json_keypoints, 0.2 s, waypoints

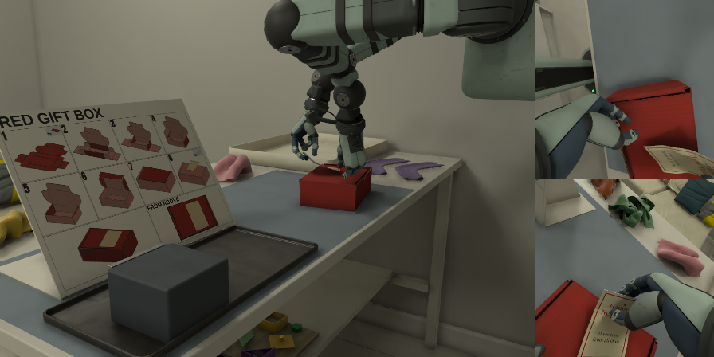R 545 2 890, -49 15 -86, 85 29 -44, 16, tips 13 26 104, 20 56 105, 5 53 104, -8 35 51. L 425 25 873, 60 -51 -61, 63 -17 76, 5, tips 12 -28 104, 12 -54 106, 5 -37 62, -8 -34 56. Base. Camera -219 1002 1123, 66 -72 -23, -74 -67 1
{"right": {"points": [604.3, -16.4, 993.0, 529.6, -3.5, 898.3, 560.4, 7.1, 882.3], "thumb": [13.2, 25.6, 103.7], "index": [19.8, 55.5, 105.0], "middle": [4.8, 53.5, 104.4], "ring": [-8.4, 34.6, 51.4]}, "left": {"points": [353.0, 86.2, 946.4, 433.0, 23.0, 882.0, 417.5, 27.2, 863.3], "thumb": [12.3, -28.3, 104.1], "index": [12.4, -54.4, 106.5], "middle": [5.0, -36.7, 62.5], "ring": [-8.1, -34.1, 55.7]}, "base": [0.0, 0.0, 0.000]}

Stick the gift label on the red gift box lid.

{"right": {"points": [604.3, -17.1, 993.0, 530.3, -3.8, 897.8, 559.8, 6.4, 882.7], "thumb": [13.2, 26.6, 103.7], "index": [19.8, 55.4, 105.0], "middle": [4.9, 52.6, 104.4], "ring": [-8.3, 35.1, 51.4]}, "left": {"points": [352.4, 90.8, 933.1, 431.7, 27.7, 867.8, 417.5, 31.7, 850.6], "thumb": [12.5, -28.6, 104.0], "index": [13.0, -50.7, 105.2], "middle": [4.9, -36.7, 62.6], "ring": [-8.1, -34.1, 55.8]}, "base": [0.1, 0.0, 0.000]}
